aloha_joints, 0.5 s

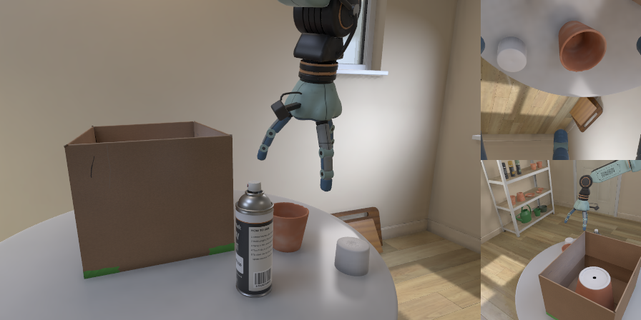R joints 17 39 63 17 59 -62, 638 -147 225, 23 14 -96, 75 60 27, 142, tips 0 -82 147, 71 41 147, -71 41 147. Torso joints 230. Camera 106 -259 337, 89 41 -21, 42 -91 0
[0.302, 0.675, 1.100, 0.294, 1.034, -1.090, 1.00, 0.000, -0.082, 0.147, 0.071, 0.041, 0.147, -0.071, 0.041, 0.147, 0.230]

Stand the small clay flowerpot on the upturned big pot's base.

[0.219, 0.737, 1.157, 0.323, 0.814, -0.801, 1.00, 0.000, -0.082, 0.147, 0.071, 0.041, 0.147, -0.071, 0.041, 0.147, 0.230]
